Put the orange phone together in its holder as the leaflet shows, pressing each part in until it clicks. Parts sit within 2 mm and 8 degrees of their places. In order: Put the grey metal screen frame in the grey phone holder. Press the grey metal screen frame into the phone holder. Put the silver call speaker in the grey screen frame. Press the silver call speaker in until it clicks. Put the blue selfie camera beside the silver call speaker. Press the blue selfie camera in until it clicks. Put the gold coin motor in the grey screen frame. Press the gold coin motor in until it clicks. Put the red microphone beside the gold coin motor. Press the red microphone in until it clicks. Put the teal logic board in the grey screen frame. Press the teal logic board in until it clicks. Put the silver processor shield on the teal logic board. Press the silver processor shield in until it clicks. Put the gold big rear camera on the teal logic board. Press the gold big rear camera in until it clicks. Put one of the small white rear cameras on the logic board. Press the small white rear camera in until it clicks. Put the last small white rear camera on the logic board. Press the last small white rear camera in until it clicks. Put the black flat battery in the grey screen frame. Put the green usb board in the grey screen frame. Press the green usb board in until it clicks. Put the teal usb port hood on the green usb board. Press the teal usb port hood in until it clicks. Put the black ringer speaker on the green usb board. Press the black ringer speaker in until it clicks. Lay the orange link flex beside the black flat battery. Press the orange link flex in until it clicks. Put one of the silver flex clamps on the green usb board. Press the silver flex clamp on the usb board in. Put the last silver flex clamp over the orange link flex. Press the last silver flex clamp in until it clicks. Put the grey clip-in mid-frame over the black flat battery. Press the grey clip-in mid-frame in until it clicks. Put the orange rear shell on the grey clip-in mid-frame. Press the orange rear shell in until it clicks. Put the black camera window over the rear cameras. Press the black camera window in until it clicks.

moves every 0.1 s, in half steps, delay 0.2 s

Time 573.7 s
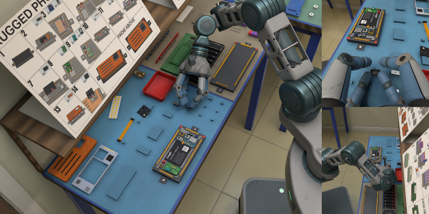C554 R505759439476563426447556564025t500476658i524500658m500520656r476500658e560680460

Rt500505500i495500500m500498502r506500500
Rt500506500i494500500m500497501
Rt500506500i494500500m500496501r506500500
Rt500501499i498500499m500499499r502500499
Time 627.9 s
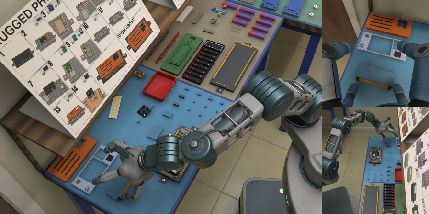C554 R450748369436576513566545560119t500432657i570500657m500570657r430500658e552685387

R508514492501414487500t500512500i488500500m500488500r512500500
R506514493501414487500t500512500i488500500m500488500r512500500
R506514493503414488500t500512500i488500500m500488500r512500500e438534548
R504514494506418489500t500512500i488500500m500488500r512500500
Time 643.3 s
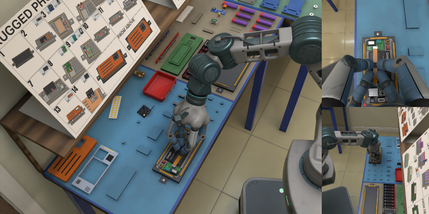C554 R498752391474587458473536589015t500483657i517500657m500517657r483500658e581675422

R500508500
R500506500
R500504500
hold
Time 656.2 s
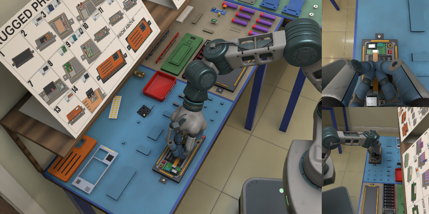C554 R497755389475587457469535588003t500490659i512500659m500512659r488500659e578677422

hold
hold
R500496500
R501490502
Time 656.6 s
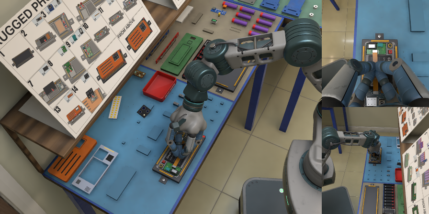C554 R497755389475587457469535588002t500491658i511500658m500512658r488500659e578677422

R504482509
R511474521
R526472546
R535476561
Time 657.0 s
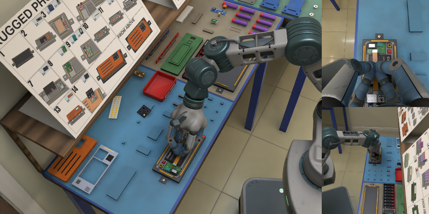C554 R497753390475587457469535588002t500491658i511500658m500512658r488500659e579676422

R525486544e521502515
hold
hold
hold
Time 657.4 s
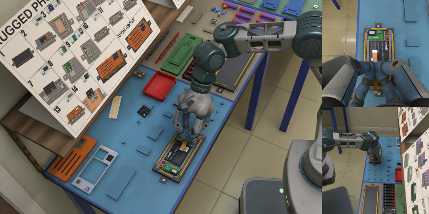C554 R503748400475586457469535588002t500491658i511500658m500512658r488500659e585674426

hold
R485502476
R473508451
R471520447
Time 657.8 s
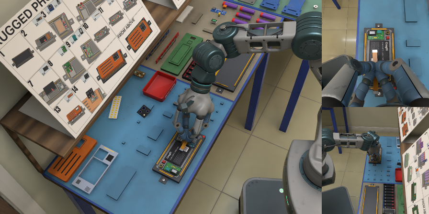C554 R503748399475587457469535588002t500491658i511500658m500512658r488500659e585675426

R478526459
R489518479
R495508493500502500500
hold
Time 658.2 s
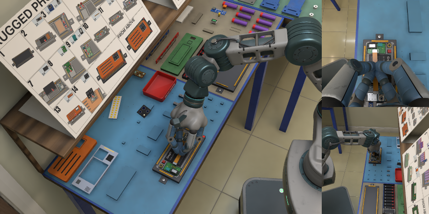C554 R497753389475587456469536588002t500491658i511500658m500511658r488500659e579676422

hold
R502504499501502502500
R502508499501504502500
R500508500500504500500m500489494
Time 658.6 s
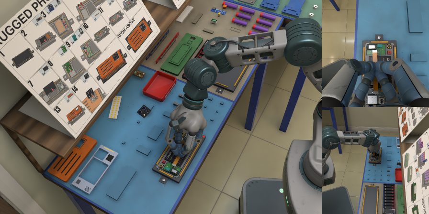C554 R497753389475587457470536589002t500491658i511500658m500511658r488500659e579676422

R500508500
R500506500500498500500
R500504500500496500500
R500504500500494500500
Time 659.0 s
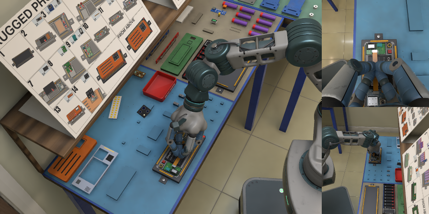C554 R497755389474587457472535589002t500491658i511500658m500511658r488500659e579676422

hold
R500502500500502500500
R500502500500506500500
R500502500500502500500
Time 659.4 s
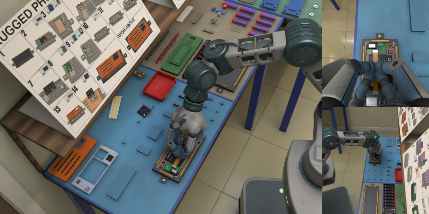C554 R497756389475587457469535588002t500491658i511500658m500512658r489500658e578677422

R500504500500498500500t500508496r511500494
Rt500504497i494500496m500493495r507500495
R500502500t500497499i502500499m500501498r499500498
Rt500492499i507500499m500506499r494500499
